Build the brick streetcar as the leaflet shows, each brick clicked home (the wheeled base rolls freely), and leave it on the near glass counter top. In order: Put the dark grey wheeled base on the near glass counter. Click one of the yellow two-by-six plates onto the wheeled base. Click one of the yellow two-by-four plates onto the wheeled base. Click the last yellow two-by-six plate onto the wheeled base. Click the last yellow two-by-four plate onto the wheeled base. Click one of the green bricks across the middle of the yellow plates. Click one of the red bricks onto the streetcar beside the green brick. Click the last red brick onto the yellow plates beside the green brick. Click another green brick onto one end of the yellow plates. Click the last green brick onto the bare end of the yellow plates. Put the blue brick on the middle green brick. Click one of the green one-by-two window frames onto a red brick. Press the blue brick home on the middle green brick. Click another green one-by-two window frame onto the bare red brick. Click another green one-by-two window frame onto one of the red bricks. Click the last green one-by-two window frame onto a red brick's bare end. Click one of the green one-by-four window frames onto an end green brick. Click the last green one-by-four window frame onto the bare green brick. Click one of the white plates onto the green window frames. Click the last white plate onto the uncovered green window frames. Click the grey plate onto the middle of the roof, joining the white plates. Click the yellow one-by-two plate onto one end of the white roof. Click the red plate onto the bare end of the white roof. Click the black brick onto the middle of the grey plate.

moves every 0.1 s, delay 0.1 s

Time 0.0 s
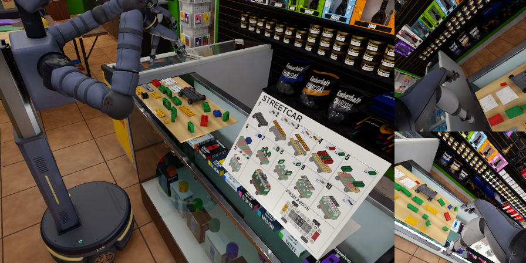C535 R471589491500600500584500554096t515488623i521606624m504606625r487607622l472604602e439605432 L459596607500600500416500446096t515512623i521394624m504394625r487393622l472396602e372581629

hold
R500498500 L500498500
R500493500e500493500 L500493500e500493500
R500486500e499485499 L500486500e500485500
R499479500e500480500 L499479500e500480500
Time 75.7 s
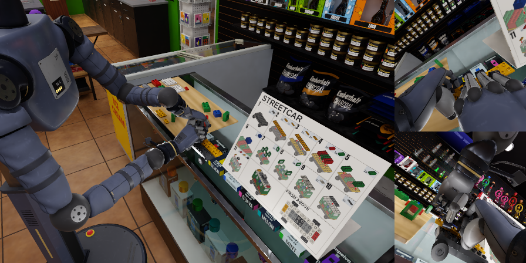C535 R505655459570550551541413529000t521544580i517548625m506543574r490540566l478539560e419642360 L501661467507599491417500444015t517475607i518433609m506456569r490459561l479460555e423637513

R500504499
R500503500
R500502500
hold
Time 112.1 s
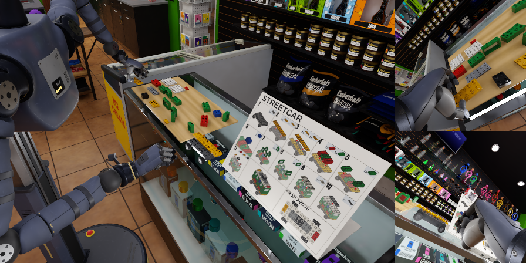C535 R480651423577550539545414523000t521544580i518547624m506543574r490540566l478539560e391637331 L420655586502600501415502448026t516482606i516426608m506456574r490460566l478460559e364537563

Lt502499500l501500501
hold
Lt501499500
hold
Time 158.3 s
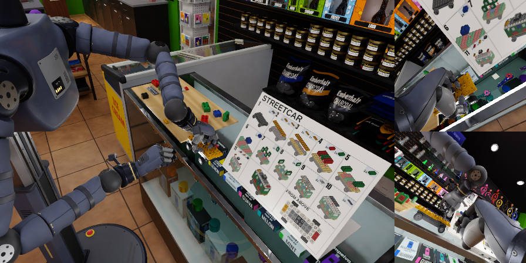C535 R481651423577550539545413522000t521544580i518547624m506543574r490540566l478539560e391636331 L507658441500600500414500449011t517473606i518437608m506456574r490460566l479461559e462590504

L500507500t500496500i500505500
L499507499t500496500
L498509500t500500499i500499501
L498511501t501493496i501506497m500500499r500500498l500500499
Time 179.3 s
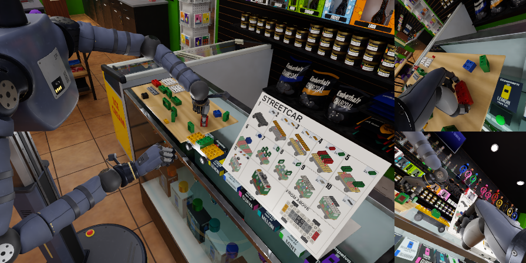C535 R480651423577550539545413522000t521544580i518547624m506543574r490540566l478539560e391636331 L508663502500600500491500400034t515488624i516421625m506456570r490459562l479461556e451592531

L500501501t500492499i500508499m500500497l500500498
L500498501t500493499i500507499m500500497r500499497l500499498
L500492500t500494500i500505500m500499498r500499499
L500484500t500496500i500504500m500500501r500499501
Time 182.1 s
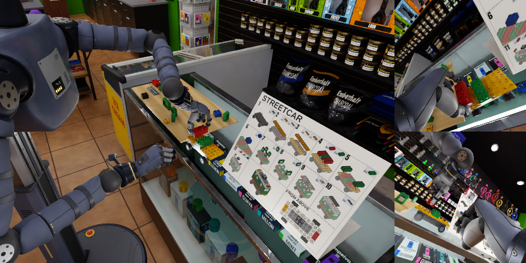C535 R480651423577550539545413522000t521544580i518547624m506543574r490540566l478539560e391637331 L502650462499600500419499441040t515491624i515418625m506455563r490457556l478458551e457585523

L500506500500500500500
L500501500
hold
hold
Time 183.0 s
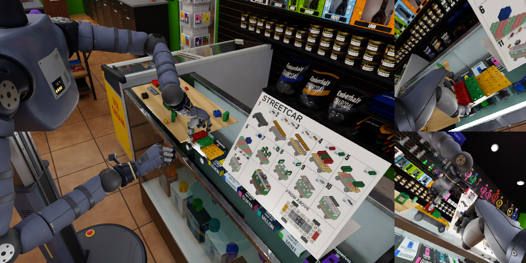C535 R480651423577550539545413522000t521544580i518547624m506543574r490540566l478539560e391637331 L502654460499600499418498442040t515491624i515418625m506455563r490457556l478458551e457587521

L500502500
L499502500
L499502500
L500502500
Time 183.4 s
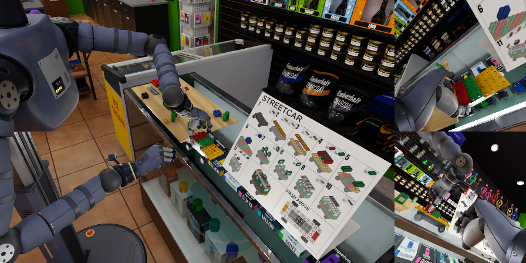C535 R480651423577550539545413522000t521544580i518547624m506543574r490540566l478539560e391637331 L503655460499600499418499442040t515491624i515418625m506455563r490457556l478458551e457588520

hold
hold
hold
hold
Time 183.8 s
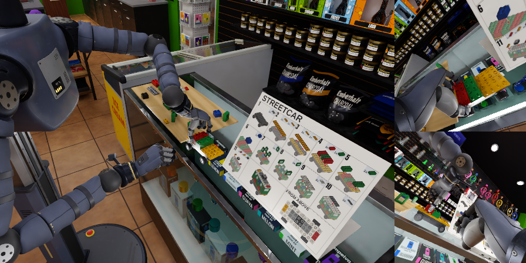C535 R480651423577550539545413522000t521544580i518547624m506543574r490540566l478539560e391637331 L503655460499600499418499442040t515491624i515418625m506455563r490457556l478458551e457588520

Lt501480498i501519498m500500501l500501501
Lt502468495i503530494r500500501
L500503500t504458490i505539489
L500504500i505540489
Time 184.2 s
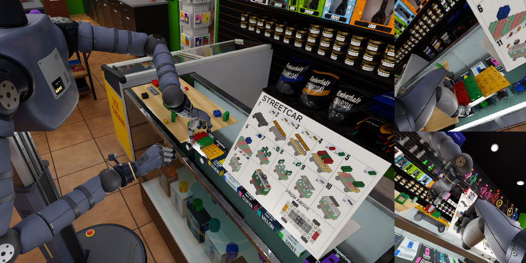C535 R480651423577550539545413522000t521544580i518547624m506543574r490540566l478539560e391637331 L503655460499600499418499442039t514491624i515419625m506455563r490457556l478459551e457588520

L499506501r500499499
L499509501i502540488m500500499
L499511501
L499514502e500503498
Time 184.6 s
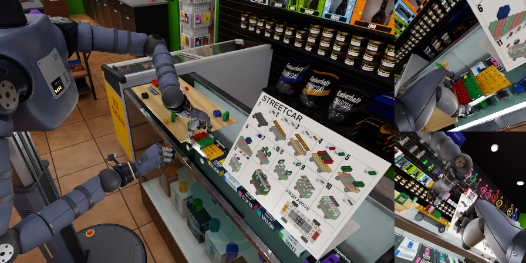C535 R480651423577550539545413522000t521544580i518547624m506543574r490540566l478539560e391636331 L502655460500600499419499442038t515490624i517418625m506455563r490457556l478459551e457588520

L499516502
L500516502
hold
hold
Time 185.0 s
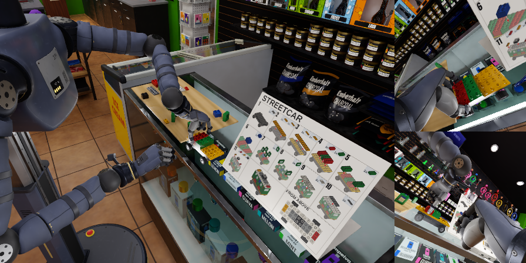C535 R480651423578550539545413522000t521544580i518547624m506543574r490540566l478539560e391636331 L502657460500600499419499442038t515490624i516418625m506455563r490457556l478459551e457588520

L500507501
L500500500
L500498500
L500496500
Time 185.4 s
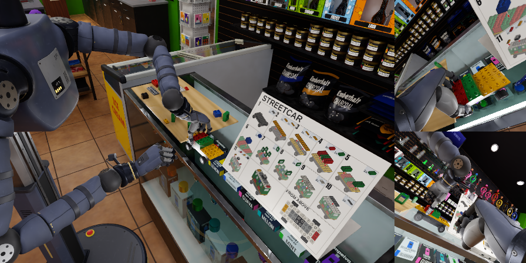C535 R480651423577550539545413522000t521544580i518547624m506543574r490540566l478539560e391637331 L502658460499600499419499442038t515490624i516419625m506455563r490457556l478459551e457589520

L500496499
hold
hold
hold
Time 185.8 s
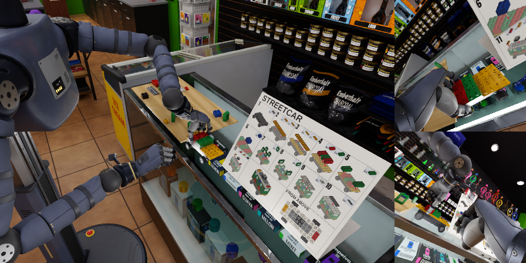C535 R480651423577550539545413522000t521544580i518547624m506543574r490540566l478539560e391637331 L502657460499600499419499442038t515490624i516419625m506455563r490457556l478459551e457588520

hold
Lt502478497i501521497
Lt501500500i500500501
Lt500502500i500499500
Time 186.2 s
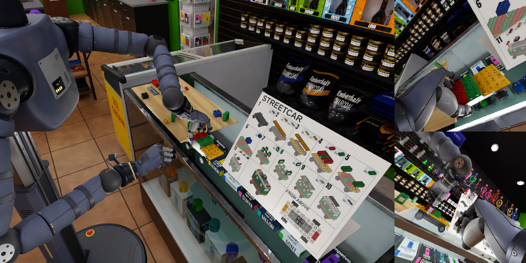C535 R481651423577550539545413522000t521544580i518547624m506543574r490540566l478539560e391636331 L502657460499600499418498442039t515491624i516418625m506455563r490457556l478459551e457588520

Lt500503500i500498500
Lt500503500i500497500
Lt500507500i500493500m500501503r500501502l500500502
Lt500505500m500501507r500502505l501501504
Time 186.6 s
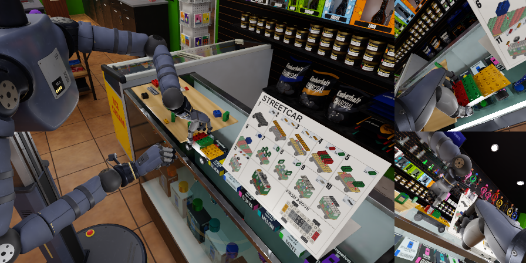C535 R480651423577550539545413522000t521544580i518547624m506543574r490540566l478539560e391636331 L502657460499600499418499442045t515495624i516414626m506455563r490457556l478459551e457588520

Lt500502500i499497500m500502507r500501504l500501502
L500499500t500499500m500500506r500503504l501502503
L500498500t500498500m500500505r500502504l501502503
L500495500l501501503
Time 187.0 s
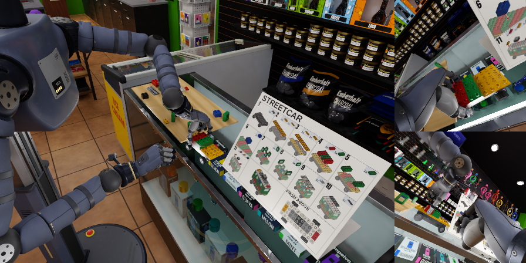C535 R480651423577550539545413522000t521544580i518547624m506543574r490540566l478539560e391636331 L502657460499600499418499442050t515498624i515410626m506457571r490460562l478461555e457588520

L500491500r500500502
L500485500m500500501r500500502l500500502
L500479500
L497479506500501500500
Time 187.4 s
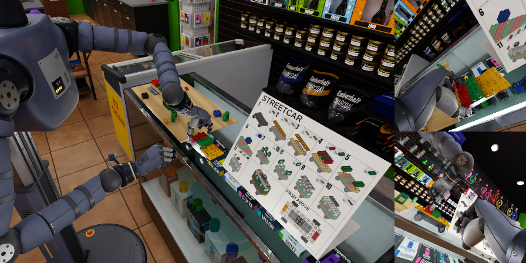C535 R480651423577550539545413522000t521544580i518547624m506543574r490540566l478539560e391636331 L502652460499600499418498442049t515497624i515410626m506457574r490460565l479462559e458587520

L493484515500504500500l500499501e494487519
L488491527500507500500e487487531
L484496538500509500500e478491541
L480499545500511500500e469491549
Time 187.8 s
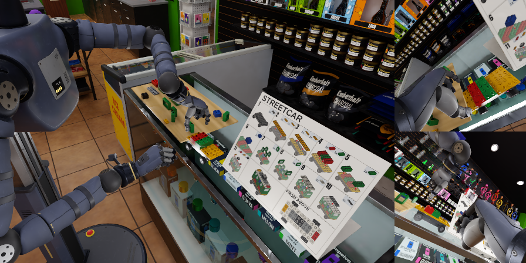C535 R481651423577550539545413522000t521544580i518547624m506543574r490540566l478539560e391637331 L499646468499600500415499448049t515497624i515410626m506457574r490460565l478461560e455581528

L479500549500513500500
L478501550500515500500
L478501550500517500500
L477501550500517500500
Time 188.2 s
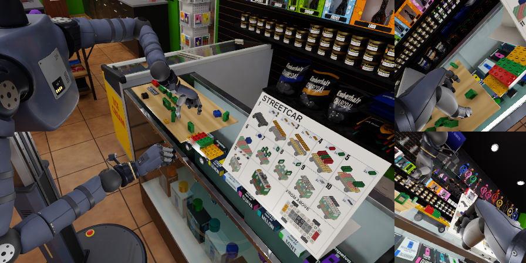C535 R481651423577550539545413522000t521544580i518547624m506543574r490540566l478539560e391637331 L490646489499600500406499467049t515497624i515410626m506457574r490460565l478461560e439578550

L478501551500518500500e435487539
L478501551500519500500e432486532
L478501550500519500500
L478501549500519500500
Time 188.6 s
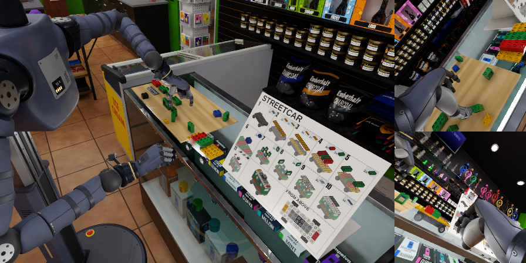C535 R480651423577550539545413522000t521544580i518547624m506543574r490540566l478539560e391636331 L481646510499600500400499493049t515497624i515410626m506457574r490460565l478461560e411573567

L479501549500519500500
L480501547500519500500
L481501544500518500500
L482501543500517500500
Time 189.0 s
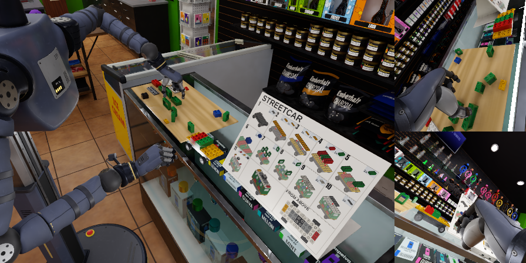C535 R480651423577550539545413522000t521544580i518547624m506543574r490540566l478539560e391636331 L472647531499600500402499521049t515497624i515410626m506457574r490460565l478461560e385570572

L482501542500516500500
L483500542500516500500e477499496
L482501543500517500500e481502496
L480501546500519500500e486504497
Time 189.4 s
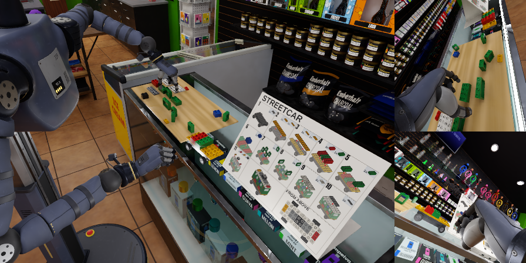C535 R480651423577550539545413522000t521544580i518547624m506543574r490540566l478539560e391637331 L464647549499600501410499543049t515497624i515410626m506457574r490460565l478461560e372568572

L479501548500519500500e492504498
L479501549499518500500e498504499
L479501549500518500500e503504500
L479501550500517500500
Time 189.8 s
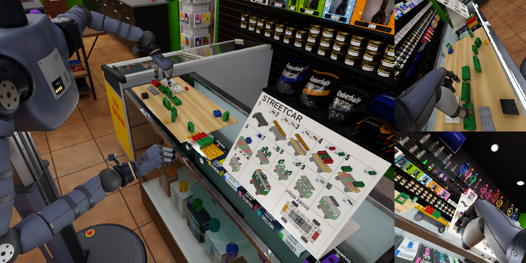C535 R480651423577550539545413522000t521544580i518547624m506543574r490540566l478539560e391637331 L455648570500600500424500565049t515497624i515410626m506457574r490460565l478461560e368570571

L479501548500515500500
L481501545500513500500
L483502538501511500500
L486503532501509501500
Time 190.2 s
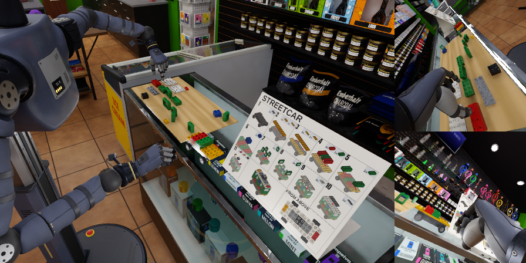C535 R480651423577550539545413522000t521544580i518547624m506543574r490540566l478539560e391637331 L447648590501600499439501580049t515497624i515410626m506457574r490460565l478461560e373571572

L489504525501506501500
L493505518500504500500
L496505510500503500500
L498502504
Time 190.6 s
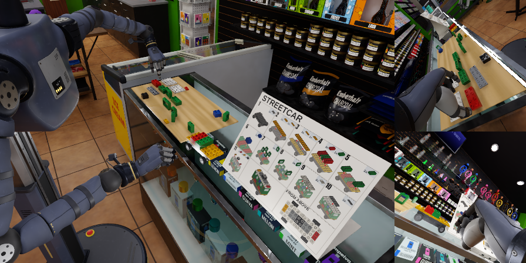C535 R480651423577550539545413522000t521544580i518547624m506543574r490540566l478539560e391637331 L443650600501600499446501584049t515497624i515410626m506457574r490460565l478461560e381571572

L499500500501500501500
hold
hold
L500511500
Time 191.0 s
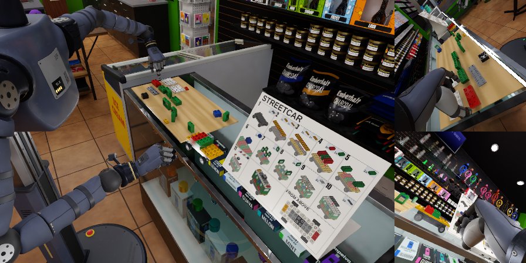C535 R480651423577550539545413522000t521544580i518547624m506543574r490540566l478539560e391637331 L442650600500600500447500585049t515497624i515410626m506457574r490460565l478461560e382571572

L500522500500499500500
L500527500
L500525499
L499520499
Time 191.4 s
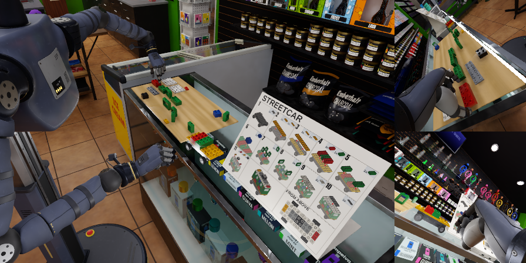C535 R480651423577550539545413522000t521544580i518547624m506543574r490540566l478539560e391637331 L442659600500600500446500584049t515497624i515410626m506457574r490460565l478461560e387572572

L499514499
L499507500
hold
L500500500
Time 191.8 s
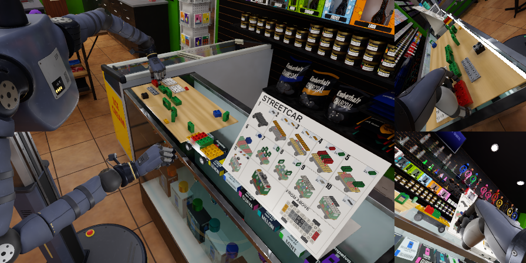C535 R480651423577550539545413522000t521544580i518547624m506543574r490540566l478539560e391637331 L442664600500600500446500584049t515497624i515410626m506457574r490460565l478461560e391573572

hold
hold
hold
L500500499
hold
L500499499
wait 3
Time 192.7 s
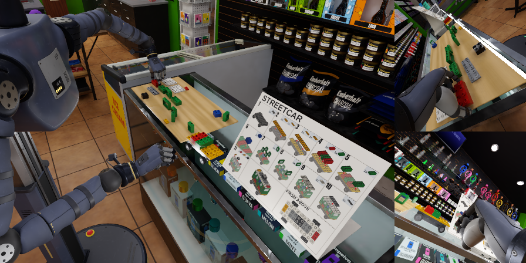C535 R480651423577550539545413522000t521544580i518547624m506543574r490540566l478539560e391637331 L442664599500600500446500584049t515497624i515410626m506457574r490460566l478461560e391573572

Lt500495500i500506500
Li500508500
Li500503500
Lt500496500i500503500
Lt500496500
Lt500496500
Lt501484499i501515499m500500499r500499499l501500499
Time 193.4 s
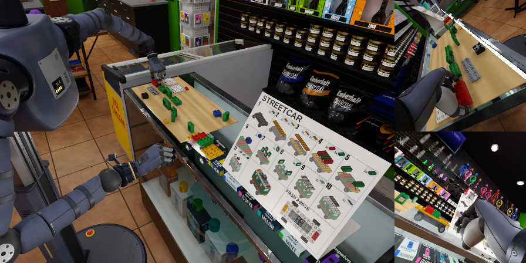C535 R480651423577550539545413522000t521544580i518547624m506543574r490540566l478539560e391637331 L442664599500600500446500584040t515492624i515416626m506457574r490460566l478461560e391573572

Lt500497500i500502500m500499500r500499500l501500500
Lt501488499i501511499m500500499l500500499
L500501500t501474496i502525495m500500497r500500497l500500497
L500499500t501476496i502523495
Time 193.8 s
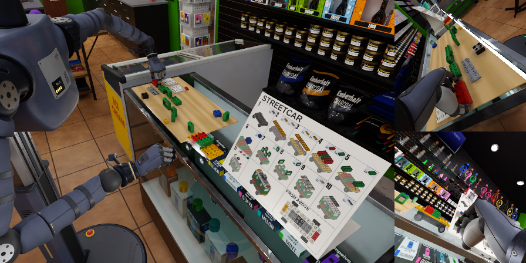C535 R480651423577550539545413522000t521544580i518547624m506543574r490540566l478539560e391637331 L442664599500600500446500584035t515488624i515419626m506456574r490460565l479461559e391573572

L500496500t501482497i501518497m500500497
L500490500t501487498i501513498m500500497r500500497l501499498
L500484500t501490499i501510499m500500497l501499498
L500478500t500491500i501507500m500500497r500500497l500499498
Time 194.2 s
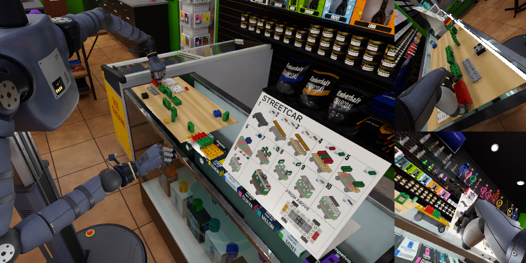C535 R481651423577550539545413522000t521544580i518547624m506543574r490540566l478539560e391637331 L442662600500600500446500584035t515488624i515420625m506456569r490460562l479460556e390572572

L500474499t500493500i501506500m500500497r500499498l500500498
L500478499t500494500i500506500m500499498l500500499
L500489500m500500501r499499500
Lt501489499i501511499l500500501
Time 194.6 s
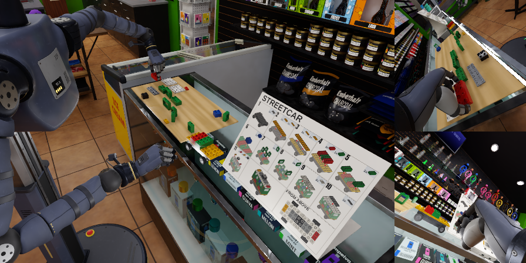C535 R480651423577550539545413522000t521544580i518547624m506543574r490540566l478539560e391637331 L442652599500600500446500584038t515490625i515417626m506456566r491459559l479460553e383571572

Lt501483498i502516498m501500500l500499500
Lt501476496i502523496m500499498r500499499l500499499
L502496495500499500500t501476497r500499498l500499498
L505488488500497500500t501479497i501520497m500499497r500499498
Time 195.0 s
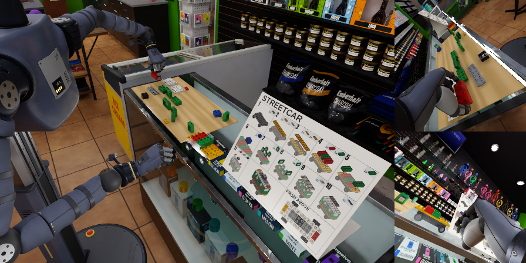C535 R481651423577550539545413522000t521544580i518547624m506543574r490540566l478539560e391637331 L442652600500600500446500584038t515490624i515417625m507456566r490458559l478459553e382571572

L510485478500494500500t501480498i502519498r500499498l500500498
L515488467500492500500t501482498i502518498
L519493457500490500500i502517498
L522497452500489500500t501483498i501516498
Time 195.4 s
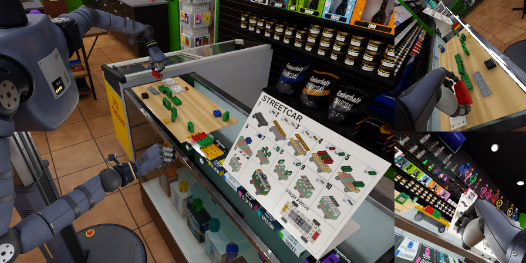C535 R480651423577550539545413522000t521544580i518547624m506543574r490540566l478539560e391637331 L446647591500600500440500580039t515490624i515417625m507455563r490457556l478458551e375570572

L523498450499487499500
L523498450499486499500
L522499450500486500500t501484499
L522499450500485500500
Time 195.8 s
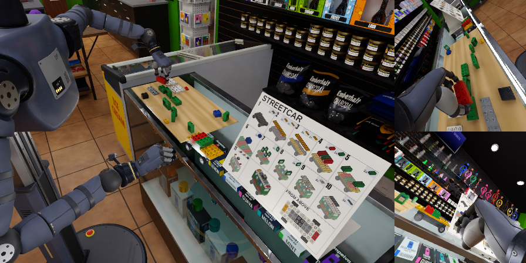C535 R481651423577550539545413522000t521544580i518547624m506543574r490540566l478539560e391637331 L456646570500600500426500567039t515490624i515417625m507455563r490457556l478459551e369569571

L522499450499484500500i501515499
L523499450499484500500
L522499451500484500500
L522498452500484500500
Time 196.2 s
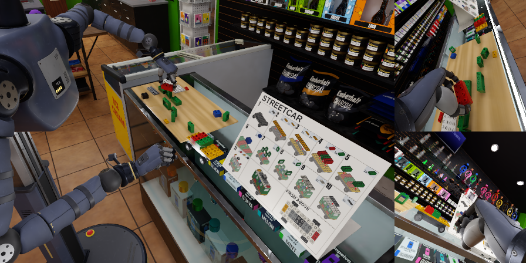C535 R480651423577550539545413522000t521544580i518547624m506543574r490540566l478539560e391637331 L465646549499600500413499549039t515490625i514417625m507455563r490457556l478459551e373568572

L521498453499483500500
L521499454499483500500
L522499453500483500500
L523499452500482499500
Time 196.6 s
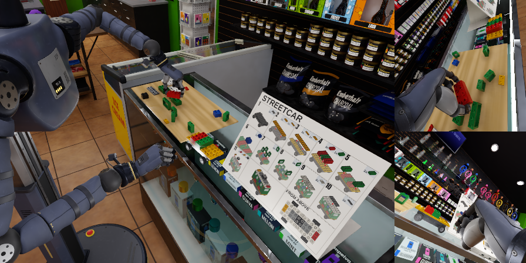C535 R480651423577550539545413522000t521544580i518547624m506543574r490540566l478539560e391637331 L474646528498600499404499528039t515490625i514417625m507455563r490457556l478459551e386570572

L524499451500482499500t500485499i502516499e556510490
L523499450500482500500
L524498450500482500500
L523499450500483500500
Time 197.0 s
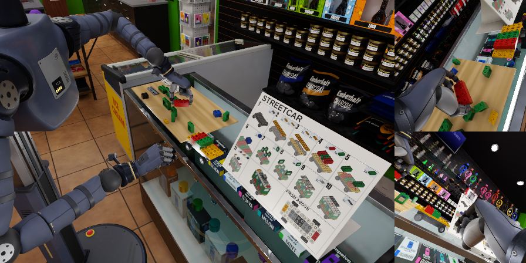C535 R480651423577550539545413522000t521544580i518547624m506543574r490540566l478539560e391636331 L484645507499600499400499502039t515490625i515417625m507455563r490457556l478459551e409575568

L523499450500483500500
L522499450500484500500e559511457
L522499450500485500500e554509453
L523498451500485500500e548510449
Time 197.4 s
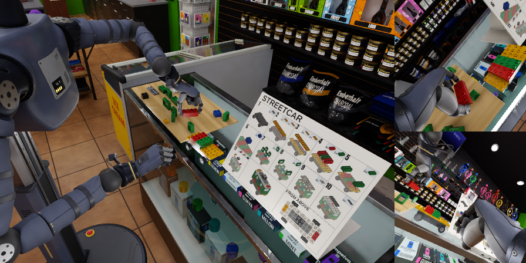C535 R480651423577550539545413522000t521544580i518547624m506543574r490540566l478539560e391637331 L494645486499600498403499478039t515490625i515417626m507455563r490457556l478459551e435581553

L523498450500486500500e542510447
L522499450501487500500e537508444
L522500451500488500500e531507443
L520503455500489500500e523507447
